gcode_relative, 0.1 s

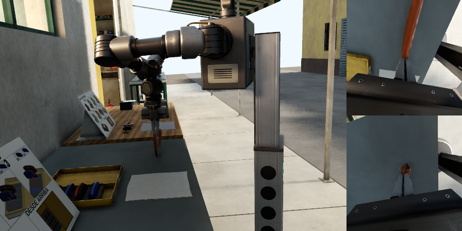R 430 -39 137, 1 0 -100, -93 -36 -1, 2. L 365 130 137, 0 -1 -100, -93 -36 0, 3. Base. Camera -175 1354 480, 34 -92 -20, -94 -33 -6

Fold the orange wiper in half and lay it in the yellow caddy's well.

T1 G91 G1 X0.9 Y0.3 Z11.8 A0.0 B0.0 C0.0 S4.6
T2 G91 G1 X-0.1 Y0.1 Z11.5 A0.0 B0.0 C0.0 S5.4
